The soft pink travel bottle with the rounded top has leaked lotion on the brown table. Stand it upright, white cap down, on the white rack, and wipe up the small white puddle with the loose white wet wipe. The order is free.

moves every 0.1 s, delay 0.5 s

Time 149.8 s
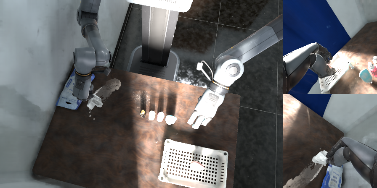C570 R444717330504598518459518411000t514539624i524550625m506549625r487548621e435703424 L551692299488597477545526586030t517477623i526430624m506430625r487460566e637626383

hold
hold
hold
hold
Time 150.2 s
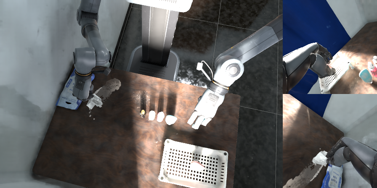C570 R444717330504598518459518411000t514539624i524550625m506549625r487548621e435703424 L551692299488597477545526586030t517477623i526430624m506430625r487460566e637626383

hold
hold
hold
hold
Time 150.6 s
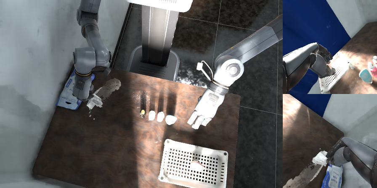C570 R444717330504598518459518411000t514539624i524550625m506549625r487548621e435703424 L551692299488597477545526586030t517477623i526430624m506430625r487460566e637626383

hold
hold
hold
hold
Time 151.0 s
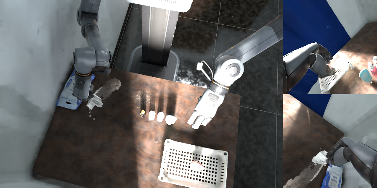C570 R444717330504598518459518411000t514539624i524550625m506549625r487548621e435703424 L551692299488597477545526586030t517477623i526430624m506430625r487460566e637626383

hold
hold
hold
hold
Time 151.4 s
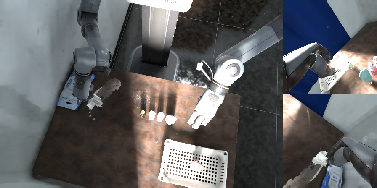C570 R444717330504598518459518411000t514539624i524550625m506549625r487548621e435703424 L551692299488597477545526586030t517477623i526430624m506430625r487460566e637626383

hold
hold
hold
hold
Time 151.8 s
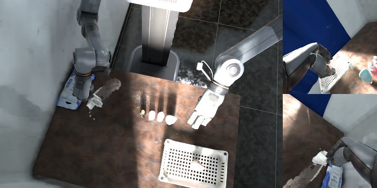C570 R444717330504598518459518411000t514539624i524550625m506549625r487548621e435703424 L551692299488597477545526586030t517477623i526430624m506430625r487460566e637626383

hold
hold
hold
hold
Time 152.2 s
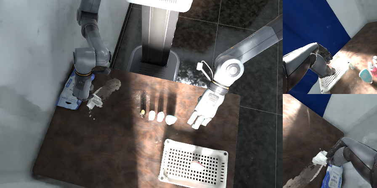C570 R444717330504598518459518411000t514539624i524550625m506549625r487548621e435703424 L551692299488597477545526586030t517477623i526430624m506430625r487460566e637626383

hold
hold
hold
hold
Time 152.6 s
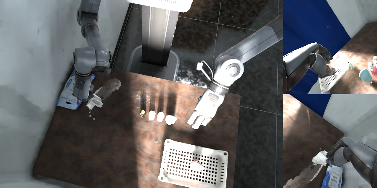C570 R444717330504598518459518411000t514539624i524550625m506549625r487548621e435703424 L551692299488597477545526586030t517477623i526430624m506430625r487460566e637626383

hold
hold
hold
hold
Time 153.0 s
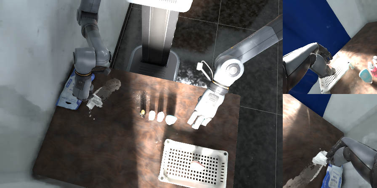C570 R444717330504598518459518411000t514539624i524550625m506549625r487548621e435703424 L551692299488597477545526586030t517477623i526430624m506430625r487460566e637626383

hold
hold
hold
hold
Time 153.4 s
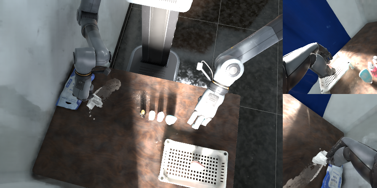C570 R444717330504598518459518411000t514539624i524550625m506549625r487548621e435703424 L551692299488597477545526586030t517477623i526430624m506430625r487460566e637626383

hold
hold
hold
hold
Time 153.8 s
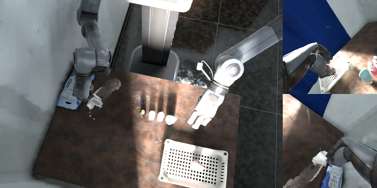C570 R444717330504598518459518411000t514539624i524550625m506549625r487548621e435703424 L551692299488597477545526586030t517477623i526430624m506430625r487460566e637626383

hold
hold
R500500493497500501500
R501501485493500503500
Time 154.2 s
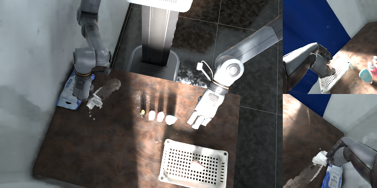C570 R444717330504598518459518411000t514539624i524550625m506549625r487548621e435703424 L551692299488597477545526586030t517477623i526430624m506430625r487460566e637626383

R501501478489500505500
R501502474487499506500
R502504476487499506500
R503506482488499505500
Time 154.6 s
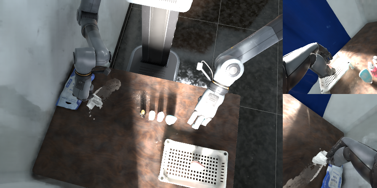C570 R444717330504598517459517411000t514539624i524550625m506549625r487548621e435703424 L551692299488597477545526586030t517477623i526430624m506430625r487460566e637626383

R504510496493500503500
R504513510
R505514516499500500500
R504513517
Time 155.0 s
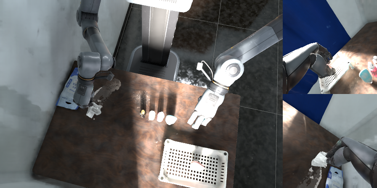C570 R444718319496600501459499409000t514539624i524550625m506549625r487548621e435702423 L551692299488597477545526586030t517477623i526430624m506430625r487460566e637626383

R504513516
R504513514
R503513513
R503512513
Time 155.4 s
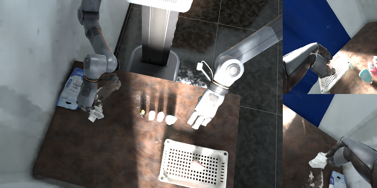C570 R445723319493599493459490409000t514539624i524550625m506549625r487548621e436703427 L551692299488597477545526586030t517477623i526430624m506430625r487460566e637626383

R504512513
R504512513e499499514
R503512512
R502513511
